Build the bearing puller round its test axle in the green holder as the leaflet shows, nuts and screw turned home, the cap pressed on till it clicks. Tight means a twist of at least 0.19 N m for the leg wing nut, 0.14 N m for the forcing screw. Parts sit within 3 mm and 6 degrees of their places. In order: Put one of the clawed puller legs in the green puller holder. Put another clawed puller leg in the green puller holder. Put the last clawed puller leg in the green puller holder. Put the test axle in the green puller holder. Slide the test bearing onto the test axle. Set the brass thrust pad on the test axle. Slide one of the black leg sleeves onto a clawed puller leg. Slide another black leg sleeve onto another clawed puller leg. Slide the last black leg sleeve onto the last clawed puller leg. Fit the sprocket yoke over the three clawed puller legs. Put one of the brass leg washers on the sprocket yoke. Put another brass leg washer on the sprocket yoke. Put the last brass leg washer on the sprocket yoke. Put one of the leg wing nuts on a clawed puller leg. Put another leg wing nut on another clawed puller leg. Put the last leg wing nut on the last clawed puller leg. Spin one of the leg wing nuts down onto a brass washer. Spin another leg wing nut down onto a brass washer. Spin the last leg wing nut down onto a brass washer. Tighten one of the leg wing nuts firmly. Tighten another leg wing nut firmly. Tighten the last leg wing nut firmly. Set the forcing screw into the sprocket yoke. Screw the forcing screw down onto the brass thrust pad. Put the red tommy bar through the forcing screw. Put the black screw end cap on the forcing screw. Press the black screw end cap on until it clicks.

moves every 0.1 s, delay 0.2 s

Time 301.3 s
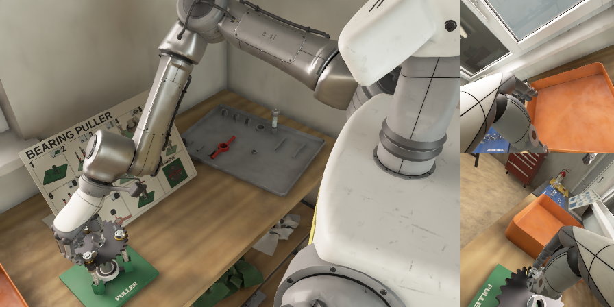C539 R426675375499600500432499426006t516534634i517568636m507547580r489544571e491572446 L389628305500600500595500468104t509510633i525388635m506387635r489387631e446625229

Rt501512496i502486496m500500497r500500498
Rt502520493i504478492r500500497
R502499500500509500500t502522492i504476491m500500496r500500497
R502499500500525500500t502521492m500500497r500500497e506526515
R502499500500537500500t502522492i503478491m500500497r500500497
R502499500500541500500t502521492m500500497r500500497e499530504
R502499500500541500500t502521492m500500497r500501497
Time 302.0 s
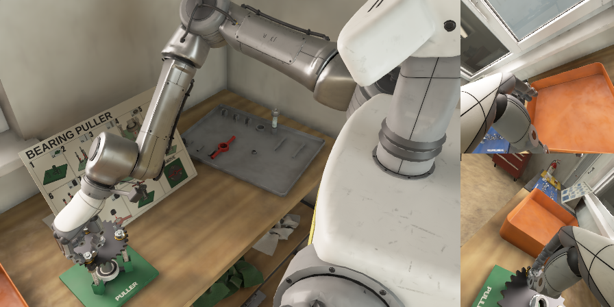C539 R425675375500600500416500445003t516536634i518564635m507547576r489544567e493581451 L389628305500600500595500468104t509510633i525388635m506387635r489387631e446625229

R502499500500541501500t502521492m500500497r500501497e488517486
R502499500501539501500t502521492m500500497r500501497
R502499500501536500500t502522492m500500497r500501497
R502499500501531500500t502522492i503479492m500500497e484507478
R502499500501525500500t502522492m500501498r500501498
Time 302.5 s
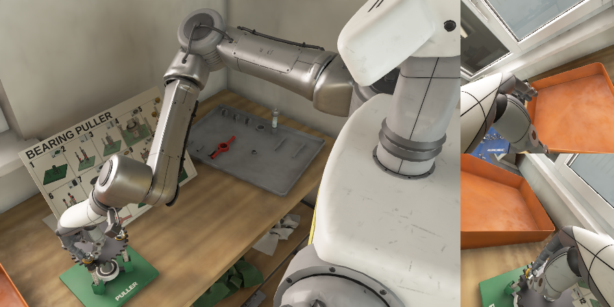C539 R425675376500600500401500517004t516535634i518564635m507547571r489545562e488590444 L389628305500600500595500468104t509510633i525388635m506387635r489387631e446625229

R502499499501517500500t503523492m500501498r500501499
R502499499t503523492m500501499
Rt503522492
hold
Rt503522492i500480492
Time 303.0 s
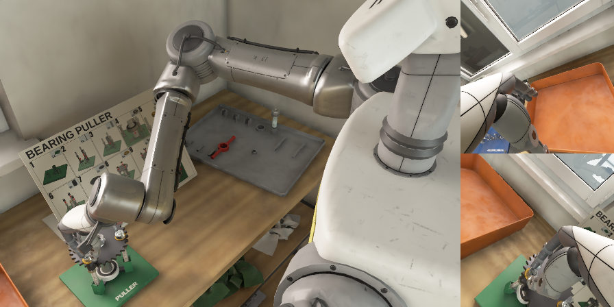C539 R426675376500600501411500545004t516535634i520564635m507548568r489546560e485591439 L389628305500600500595500468104t509510633i525388635m506387635r489387631e446625229

Rt502511497i500490497
R502498499t500501500i501500500
Rt500499500i501500500
Ri500501500
Rt500499500
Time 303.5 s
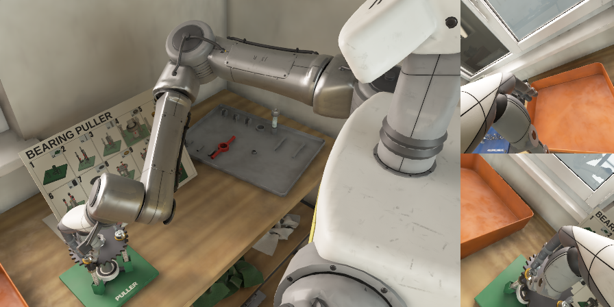C539 R426675376500600501411500546007t516534634i521565636m507548568r489546560e484591439 L389628305500600500595500468104t509510633i525388635m506387635r489387631e446625229

Rt500499500i500501500
R501493499t499495499i499505499m500500501
R501483500t499491499i498510499m500499506r500498505e500487499
R501477503500498501500t499492499i497510499m500498508r500497507
R500477507500493500500t499495500i496506500m500498508r500498508
R498483512500488500500t500501501i497500501m500500506r500499506
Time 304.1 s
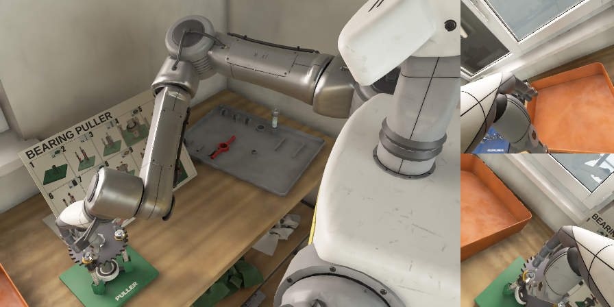C539 R426669376499600501411499545019t514525633i519575635m507547573r489544564e485586440 L389628305500600500595500468104t509510633i525388635m506387635r489387631e446625229

R496492518499485500500m500501504r500500504
R495498521499484500500i500498500
R494501521500484500500r500500501e516496521
R495503521500483500500e515498518
R495504521499483500500e516500519
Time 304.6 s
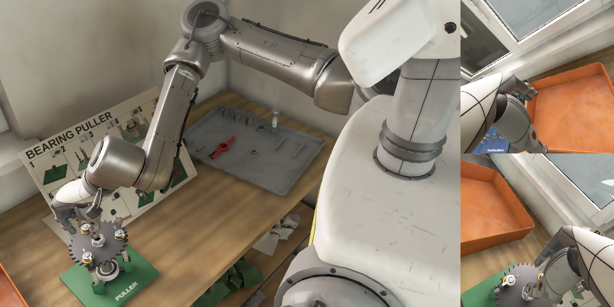C539 R423665385500600501402500519018t515526634i516575636m507547579r489543571e493582450 L389628305500600500595500468104t509510633i525388635m506387635r489387631e446625229

R495505520499484500500m500500501
R496505519499486500500
R497503515499490500500
R499501507499495501500
hold
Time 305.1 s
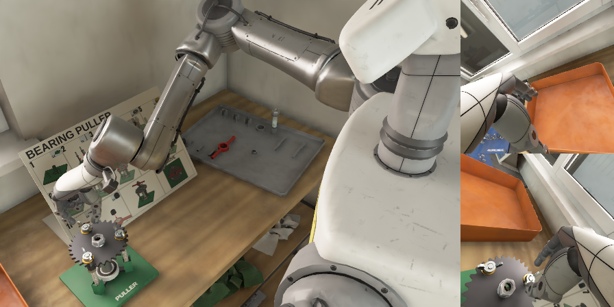C539 R419668394500600500400500491018t515526634i516575635m507547580r489543571e500581458 L389628305500600500595500468104t509510633i525388635m506387635r489387631e446625229

R502499500
hold
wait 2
R502500501
hold
hold
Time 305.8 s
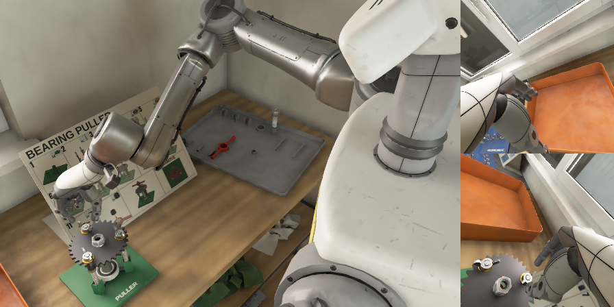C539 R419668395500600499400499490018t515526634i516575635m507547580r489543571e501582459 L389628305500600500595500468104t509510633i525388635m506387635r489387631e446625229

hold
R501504501501496500500
R501509501501493500500
R501511501500491500500
R501511501500491500500
R501509501500492500500
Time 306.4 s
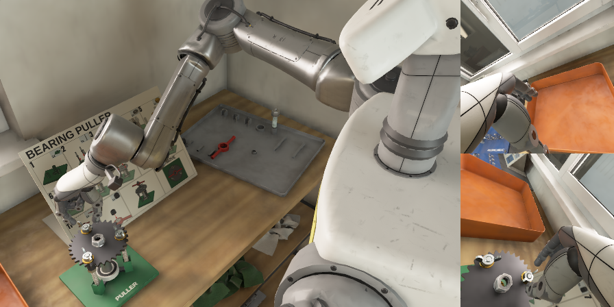C539 R419671395500600500401500483018t515526634i516575635m507547580r489543571e500583459 L389628305500600500595500468104t509510633i525388635m506387635r489387631e446625229

R501506500500494500500
R502503500500497500500
hold
hold
hold
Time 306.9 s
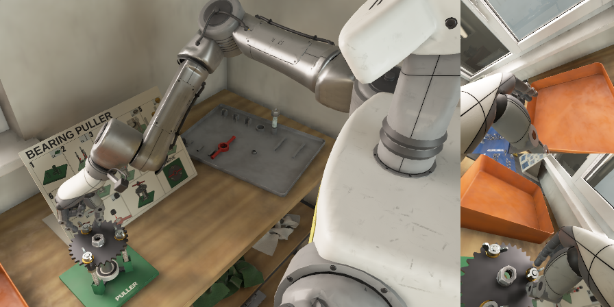C539 R419675395500600501404500472018t515526634i516575635m507547580r489543571e500585459 L389628305500600500595500468104t509510633i525388635m506387635r489387631e446625229

R501499501
hold
R501499501
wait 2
Rt501503500i500498500
Rt501506500i500495500
Rt501509500i500492500
Rt501505500i501490500
